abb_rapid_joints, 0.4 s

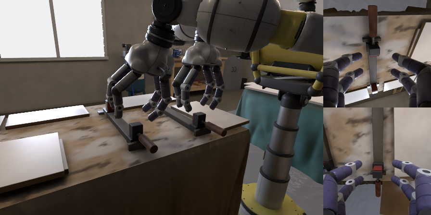R joints 99 15 -85 91 -86 96 75, 680 -6 117, 7 0 -100, -100 -3 -7, 96, tips 29 -61 235, 29 61 235, -29 61 235, -29 -61 235. L joints 94 9 -81 57 -93 79 48, 948 -10 127, 24 -27 -93, 97 3 24, 96, tips 29 61 235, 29 -61 234, -29 -61 234, -29 61 234. Torso joints 522. Camera 1171 606 353, -45 -84 -32, -88 47 2
T_ROB_R: MoveAbsJ [98.5,15.1,-85.4,91.4,-85.6,95.7,74.9], vmax, fine, tool0;
T_ROB_R: g_MoveTo 96.3;
T_ROB_R: Set_thumb [29.5,-60.5,235.0];
T_ROB_R: Set_index [29.5,61.4,235.0];
T_ROB_R: Set_middle [-29.5,61.4,235.0];
T_ROB_R: Set_ring [-29.5,-61.2,234.9];
T_ROB_L: MoveAbsJ [93.8,8.9,-80.5,56.6,-92.5,79.3,47.8], vmax, fine, tool0;
T_ROB_L: g_MoveTo 96.3;
T_ROB_L: Set_thumb [29.5,60.9,234.8];
T_ROB_L: Set_index [29.5,-61.1,234.3];
T_ROB_L: Set_middle [-29.5,-61.1,234.3];
T_ROB_L: Set_ring [-29.5,61.2,234.3];
Set_torso [521.9];

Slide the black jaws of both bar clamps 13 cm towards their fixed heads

T_ROB_R: MoveAbsJ [96.1,15.6,-87.1,92.6,-88.0,93.3,75.4], vmax, fine, tool0;
T_ROB_R: g_MoveTo 55.4;
T_ROB_R: Set_thumb [29.5,-38.6,235.0];
T_ROB_R: Set_index [29.5,39.6,235.0];
T_ROB_R: Set_middle [-29.5,39.6,235.0];
T_ROB_R: Set_ring [-29.5,-39.4,235.0];
T_ROB_L: MoveAbsJ [91.3,9.6,-81.5,58.4,-93.9,76.8,48.6], vmax, fine, tool0;
T_ROB_L: g_MoveTo 57.0;
T_ROB_L: Set_thumb [29.5,39.9,234.8];
T_ROB_L: Set_index [29.5,-40.3,234.3];
T_ROB_L: Set_middle [-29.5,-40.3,234.3];
T_ROB_L: Set_ring [-29.5,40.4,234.3];
